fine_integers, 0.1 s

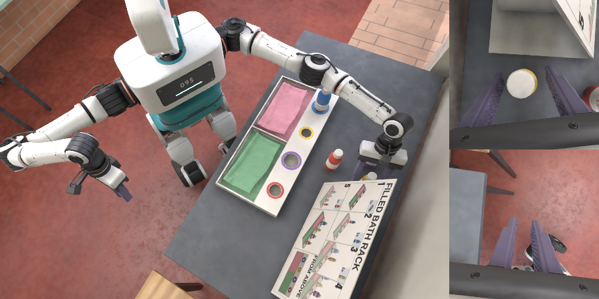R 339 -350 205, 16 -9 -98, -87 -48 -10, 22. L 691 354 49, 25 -30 -92, -76 -65 0, 66. Base. Camera 764 -125 1063, -40 13 -91, 51 85 -11
33921,-35040,20466,-26793,16057,-2800,2242,69080,35435,4871,26528,-12309,5365,6629,0,0,0

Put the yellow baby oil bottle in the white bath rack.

33901,-35044,20483,-26802,16071,-2805,2242,69075,35428,4879,26524,-12316,5360,2997,-1,1,-1
